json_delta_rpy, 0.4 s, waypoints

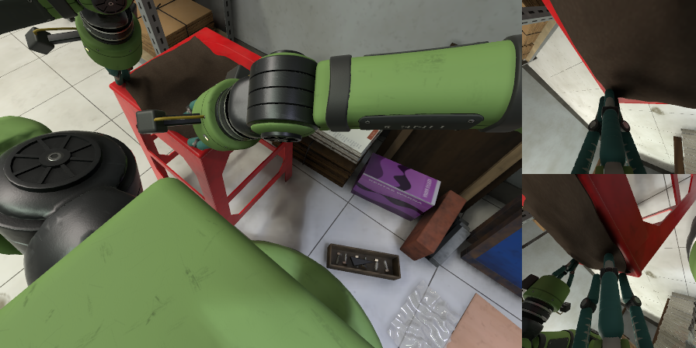R 246 304 444, -1 71 -70, 1 -70 -71, 35. L 241 522 436, -1 50 -87, 0 -87 -50, 4. Camera 101 43 770, 38 33 -86, 65 -76 0

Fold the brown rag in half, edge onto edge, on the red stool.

{"right": {"position": {"x": 0.1, "y": -0.1, "z": -3.0}, "rotation": {"roll": -0.1, "pitch": 0.0, "yaw": 0.0}, "grip": 0.35}, "left": {"position": {"x": -0.1, "y": 0.1, "z": -0.7}, "rotation": {"roll": 0.0, "pitch": 0.1, "yaw": 0.0}, "grip": 0.00}}
